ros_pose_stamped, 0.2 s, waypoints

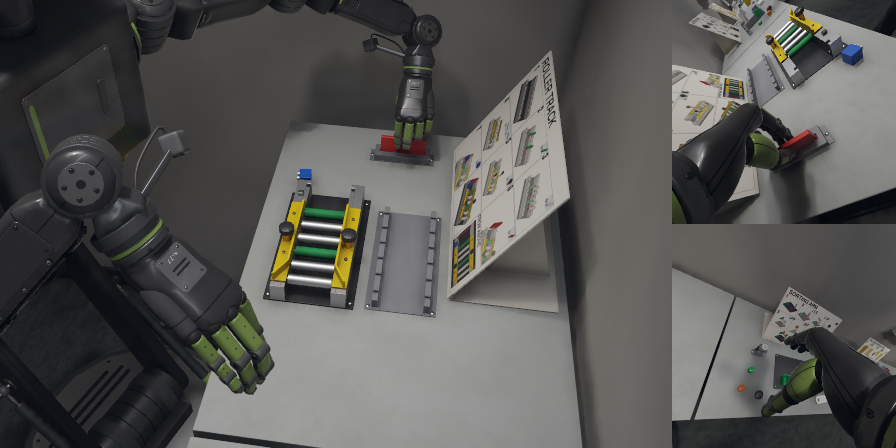R 487 -228 373, 0 0 -100, 100 0 0, 96, tips 15 -12 123, 21 106 124, 4 106 125, -13 107 122, -28 104 102. L 369 575 47, 0 -1 -100, -34 94 -1, 5, tips 15 -35 125, 24 -55 126, 6 -55 126, -10 -40 66, -22 -39 59. Base. Camera 807 -580 991, -33 64 -70, 88 47 1
right_pose: {position: {x: 0.4872, y: -0.2283, z: 0.3732}, orientation: {x: -0.707, y: -0.707, z: 0.001, w: 0.000}}
right_gripper: {position: 0.0960}
right_thumb: {thumb_x: 0.0149, thumb_y: -0.0119, thumb_z: 0.1231}
right_index: {index_x: 0.0211, index_y: 0.1056, index_z: 0.1242}
right_middle: {middle_x: 0.0039, middle_y: 0.1062, middle_z: 0.1253}
right_ring: {ring_x: -0.0125, ring_y: 0.1067, ring_z: 0.1216}
right_little: {little_x: -0.0282, little_y: 0.1044, little_z: 0.1022}
left_pose: {position: {x: 0.3694, y: 0.5748, z: 0.0472}, orientation: {x: 0.174, y: -0.985, z: 0.004, w: 0.001}}
left_gripper: {position: 0.0055}
left_thumb: {thumb_x: 0.0150, thumb_y: -0.0346, thumb_z: 0.1253}
left_index: {index_x: 0.0242, index_y: -0.0550, index_z: 0.1262}
left_middle: {middle_x: 0.0062, middle_y: -0.0552, middle_z: 0.1260}
left_ring: {ring_x: -0.0102, ring_y: -0.0404, ring_z: 0.0660}
left_little: {little_x: -0.0215, little_y: -0.0393, little_z: 0.0592}
base: {forward: 0.0000, left: 0.0000, turn_left: 0.000}

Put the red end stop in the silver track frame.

right_pose: {position: {x: 0.4875, y: -0.2280, z: 0.3732}, orientation: {x: -0.707, y: -0.707, z: 0.000, w: 0.000}}
left_pose: {position: {x: 0.3693, y: 0.5749, z: 0.0466}, orientation: {x: 0.174, y: -0.985, z: 0.004, w: 0.001}}
left_gripper: {position: 0.0000}
left_thumb: {thumb_x: 0.0160, thumb_y: -0.0456, thumb_z: 0.1223}
left_index: {index_x: 0.0235, index_y: -0.0501, index_z: 0.1245}
left_middle: {middle_x: 0.0062, middle_y: -0.0536, middle_z: 0.1239}
left_ring: {ring_x: -0.0102, ring_y: -0.0404, ring_z: 0.0630}
left_little: {little_x: -0.0205, little_y: -0.0393, little_z: 0.0562}
base: {forward: 0.0000, left: -0.0001, turn_left: 0.000}
